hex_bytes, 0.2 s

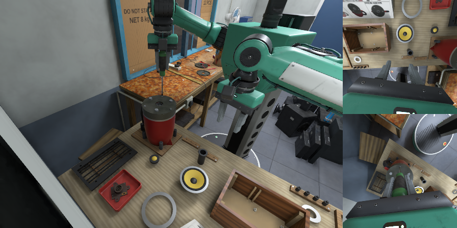R -29 238 637, -1 100 0, 100 1 6, 29. L 186 305 360, 0 100 0, -63 0 78, 50. Base. Camera 602, 2 61 79, 100 -4 0

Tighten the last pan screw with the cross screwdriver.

7FB8138007F27F8BBDFFF8008008008008008008B4800800800
